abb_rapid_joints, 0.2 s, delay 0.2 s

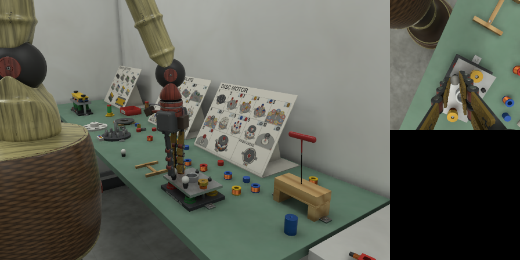R joints 19 2 45 112 0 20 33, 401 -127 84, 0 0 -100, 79 61 0, 19. Torso joints 260. Base. Camera 98 -934 449, 40 87 -28, 91 -42 -1
MoveAbsJ [19.2,2.4,45.0,111.8,0.4,20.4,33.1], vmax, fine, tool0;
g_MoveTo 19.1;
Set_torso [259.7];
Set_base [0.0,0.0,0.0];

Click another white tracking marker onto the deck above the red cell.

MoveAbsJ [19.0,3.6,45.6,111.1,0.2,19.3,33.5], vmax, fine, tool0;
g_MoveTo 0.0;
